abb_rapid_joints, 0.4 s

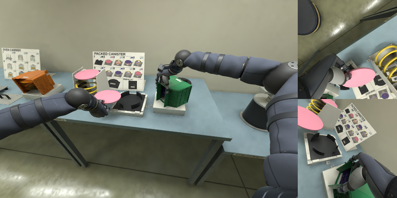R joints 111 50 -111 87 90 -52 24, 649 -264 170, 0 0 -100, 96 26 0, 56, tips 15 -2 125, 15 93 126, 6 45 63, -10 43 56, -22 42 51. L joints 90 34 -91 102 -120 65 55, 644 72 140, 90 -32 -28, 26 -10 96, 0, tips 15 -39 124, 16 -55 125, 6 -45 63, -10 -42 56, -22 -42 51. Torso joints 654. Base. Head -17 38. Camera 132 -25 528, 75 -23 -62, -29 -96 0
T_ROB_R: MoveAbsJ [111.1,49.6,-111.0,86.5,89.8,-51.7,24.2], vmax, fine, tool0;
T_ROB_R: g_MoveTo 56.2;
T_ROB_R: Set_thumb [15.3,-2.0,125.1];
T_ROB_R: Set_index [15.4,92.9,125.9];
T_ROB_R: Set_middle [6.1,45.4,62.6];
T_ROB_R: Set_ring [-10.4,43.1,55.5];
T_ROB_R: Set_little [-22.2,42.1,50.5];
T_ROB_L: MoveAbsJ [89.7,33.5,-91.4,101.6,-120.3,65.4,55.2], vmax, fine, tool0;
T_ROB_L: g_MoveTo 0.0;
T_ROB_L: Set_thumb [14.6,-39.1,124.3];
T_ROB_L: Set_index [16.2,-55.0,125.3];
T_ROB_L: Set_middle [6.4,-45.3,63.1];
T_ROB_L: Set_ring [-10.0,-42.3,56.0];
T_ROB_L: Set_little [-22.0,-42.3,50.9];
Set_torso [653.8];
Set_base [0.0,0.0,0.0];
Set_head [-17.1,38.0];

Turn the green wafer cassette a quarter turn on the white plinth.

T_ROB_R: MoveAbsJ [112.4,44.2,-114.1,84.4,80.9,-55.6,46.2], vmax, fine, tool0;
T_ROB_R: g_MoveTo 41.1;
T_ROB_R: Set_thumb [16.7,10.3,126.7];
T_ROB_R: Set_index [15.5,81.7,126.9];
T_ROB_R: Set_middle [6.1,45.5,62.6];
T_ROB_R: Set_ring [-10.2,42.5,55.8];
T_ROB_R: Set_little [-21.4,41.2,51.1];
T_ROB_L: MoveAbsJ [89.2,17.4,-92.1,84.0,-115.6,63.5,49.1], vmax, fine, tool0;
T_ROB_L: g_MoveTo 0.2;
T_ROB_L: Set_thumb [16.2,-52.0,119.7];
T_ROB_L: Set_index [18.2,-43.2,120.7];
T_ROB_L: Set_middle [6.4,-45.3,62.9];
T_ROB_L: Set_ring [-10.4,-41.8,56.6];
T_ROB_L: Set_little [-21.5,-41.9,51.1];
Set_torso [654.6];
Set_base [0.1,0.0,0.0];
